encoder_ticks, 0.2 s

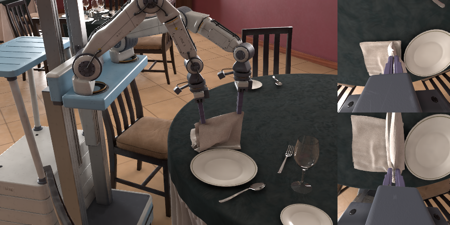R joints -19 41 114 -2 16 7, 688 -43 139, 14 4 -99, 24 -97 0, 7. L joints -18 64 54 1 64 32, 829 2 171, -3 -1 -100, 24 -97 0, 2. Torso joints 766. Camera 914 -1396 839, -24 87 -44, 97 25 -4
1827,2516,3350,2025,2228,2132,7,1843,2776,2659,2059,2775,2407,2,766

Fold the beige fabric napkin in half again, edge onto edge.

1742,2553,3306,1995,2261,2245,6,1897,2760,2744,2070,2730,2347,4,766
